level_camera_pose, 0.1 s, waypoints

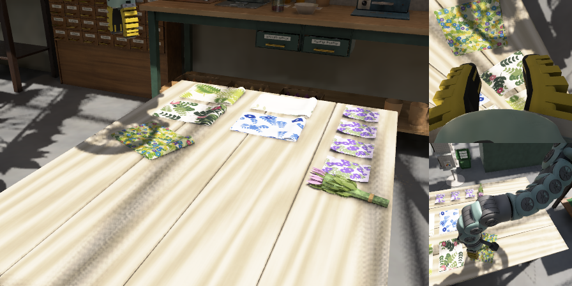R -234 227 1121, -2 100 1, -66 -2 75, 47. Camera 513, 1 44 90, 100 -2 0
R442557530498600501434498575047

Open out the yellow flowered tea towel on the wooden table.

R442559530498600501434498575045
